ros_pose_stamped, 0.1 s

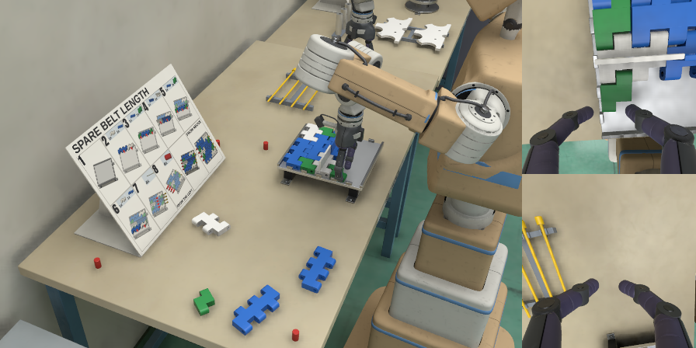R 441 -309 1002, 0 0 -100, -98 18 0, 24, tips 0 -21 146, 0 20 146. L 305 123 940, 0 0 -100, 3 -100 0, 39, tips 0 28 146, 0 -27 146. Base. Camera -55 1247 1830, 37 -70 -61, -88 -47 0
right_pose: {position: {x: 0.4407, y: -0.3089, z: 1.0021}, orientation: {x: 0.641, y: -0.767, z: -0.002, w: 0.000}}
right_gripper: {position: 0.0238}
right_thumb: {thumb_x: 0.0000, thumb_y: -0.0207, thumb_z: 0.1461}
right_index: {index_x: 0.0000, index_y: 0.0198, index_z: 0.1463}
left_pose: {position: {x: 0.3052, y: 0.1233, z: 0.9400}, orientation: {x: 1.000, y: 0.017, z: 0.001, w: 0.001}}
left_gripper: {position: 0.0387}
left_thumb: {thumb_x: 0.0000, thumb_y: 0.0284, thumb_z: 0.1461}
left_index: {index_x: 0.0000, index_y: -0.0269, index_z: 0.1463}
base: {forward: 0.0000, left: 0.0000, turn_left: 0.000}

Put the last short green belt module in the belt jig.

right_pose: {position: {x: 0.4407, y: -0.3089, z: 1.0020}, orientation: {x: 0.641, y: -0.767, z: -0.002, w: 0.001}}
right_gripper: {position: 0.0240}
right_thumb: {thumb_x: 0.0000, thumb_y: -0.0205, thumb_z: 0.1463}
right_index: {index_x: 0.0000, index_y: 0.0201, index_z: 0.1464}
left_pose: {position: {x: 0.3055, y: 0.1232, z: 0.9537}, orientation: {x: 1.000, y: 0.017, z: 0.001, w: 0.001}}
left_gripper: {position: 0.0380}
left_thumb: {thumb_x: 0.0000, thumb_y: 0.0282, thumb_z: 0.1460}
left_index: {index_x: 0.0000, index_y: -0.0270, index_z: 0.1463}
base: {forward: -0.0002, left: 0.0000, turn_left: 0.000}
